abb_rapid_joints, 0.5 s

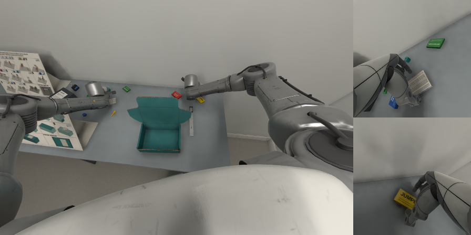R joints 61 42 -95 81 46 -81 140, 691 -326 17, 1 -1 -100, 32 -95 1, 35, tips 14 15 126, 17 86 127, 7 47 80, -11 43 71. L joints 66 42 -106 63 38 -34 85, 802 332 27, 0 14 -99, -99 -12 -2, 46, tips 12 -8 133, 16 -94 135, 6 -47 81, -11 -43 72. Torso joints 843. Base. Head -13 58. Camera 126 -17 707, 51 -12 -85, -23 -97 0
T_ROB_R: MoveAbsJ [61.4,42.1,-95.2,80.7,46.2,-81.5,139.7], vmax, fine, tool0;
T_ROB_R: g_MoveTo 35.2;
T_ROB_R: Set_thumb [13.5,15.0,125.6];
T_ROB_R: Set_index [16.6,85.9,127.3];
T_ROB_R: Set_middle [6.7,46.9,80.1];
T_ROB_R: Set_ring [-10.7,43.0,71.0];
T_ROB_L: MoveAbsJ [66.1,42.1,-105.9,63.0,38.0,-34.4,85.3], vmax, fine, tool0;
T_ROB_L: g_MoveTo 46.0;
T_ROB_L: Set_thumb [11.8,-8.4,132.8];
T_ROB_L: Set_index [16.2,-94.1,135.2];
T_ROB_L: Set_middle [6.4,-47.0,80.6];
T_ROB_L: Set_ring [-10.6,-43.3,71.7];
Set_torso [842.8];
Set_base [0.0,0.0,0.0];
Set_head [-13.4,57.7];

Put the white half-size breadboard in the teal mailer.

T_ROB_R: MoveAbsJ [59.9,40.2,-95.5,77.2,45.2,-79.7,139.4], vmax, fine, tool0;
T_ROB_R: g_MoveTo 27.1;
T_ROB_R: Set_thumb [14.5,20.0,121.6];
T_ROB_R: Set_index [16.7,78.9,123.4];
T_ROB_R: Set_middle [6.8,46.9,80.2];
T_ROB_R: Set_ring [-10.8,43.0,71.1];
T_ROB_L: MoveAbsJ [63.5,39.0,-105.3,57.5,37.3,-32.2,84.9], vmax, fine, tool0;
T_ROB_L: g_MoveTo 35.2;
T_ROB_L: Set_thumb [14.3,-16.1,125.0];
T_ROB_L: Set_index [16.3,-86.2,127.1];
T_ROB_L: Set_middle [6.3,-47.0,80.5];
T_ROB_L: Set_ring [-10.6,-42.8,71.3];
Set_base [-0.1,0.0,0.0];
